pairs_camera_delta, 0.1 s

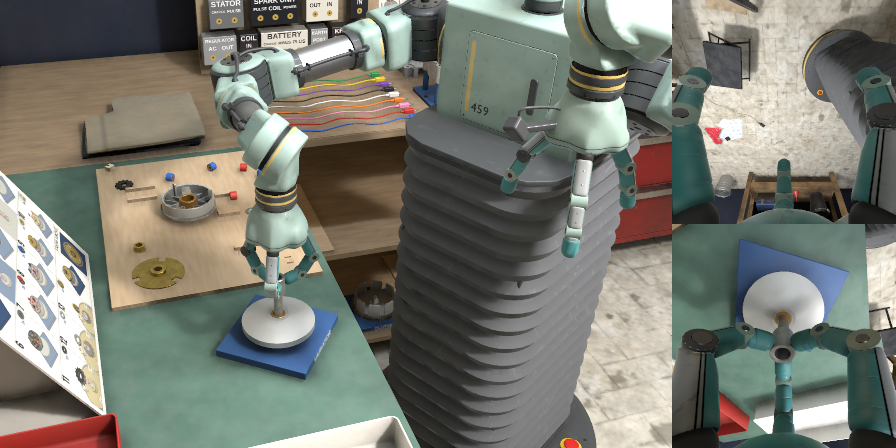R -89 95 1164, -2 84 54, 82 33 -47, 18, tips 0 -18 132, 14 7 132, -15 8 132. L 278 -19 903, -2 84 54, -73 -38 56, 142, tips 0 82 147, 71 -41 147, -71 -41 147. Base. Camera 1601, 2 -84 -54

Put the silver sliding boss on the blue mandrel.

R: position x=+0 y=+6 z=+4 grip=-15 thumb thumb_x=+0 thumb_y=+5 thumb_z=-3 index index_x=-7 index_y=-4 index_z=-4 middle middle_x=+8 middle_y=-5 middle_z=-5 | L: position x=+0 y=+0 z=+0 rotation rx=-0.1 ry=+0.0 rz=+0.0
